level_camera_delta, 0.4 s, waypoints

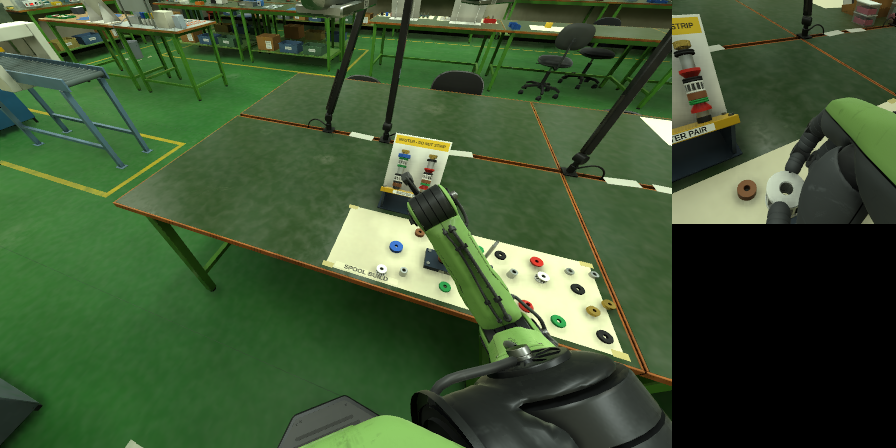R 239 482 454, -16 90 41, 94 0 35, 16, tips 18 25 107, 18 67 108, 6 45 63, -10 43 55. Base. Head -18 48. Camera 663, 0 74 67, 100 0 0

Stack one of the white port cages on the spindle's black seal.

R501500500500500500485t500508497i502490496m500500500r500500501 B500500404 E501499
